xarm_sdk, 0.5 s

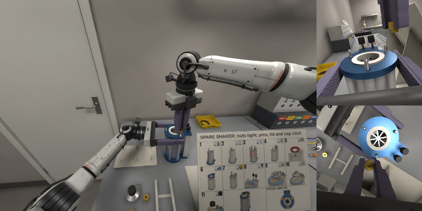R 498 -109 236, -1 0 -100, 42 -91 -1, 20. L 552 -122 164, -4 -100 0, -100 4 0, 100. Base. Camera 161 -4 536, 87 -4 -48, -4 -100 0
right.set_servo_cartesian([498.5, -108.8, 235.6, -179.6, 0.3, 24.8])
right.set_gripper_position(135)
left.set_servo_cartesian([552.2, -122.2, 164.0, -165.2, -89.9, -107.1])
left.set_gripper_position(667)
base.move(0.0, 0.0, 0.0)

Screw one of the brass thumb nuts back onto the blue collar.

right.set_servo_cartesian([515.3, -120.9, 219.9, -179.9, 0.0, 26.5])
right.set_gripper_position(70)
left.set_servo_cartesian([552.3, -122.0, 163.3, -182.8, -89.8, -89.4])
left.set_gripper_position(601)
base.move(-0.1, 0.0, 0.0)
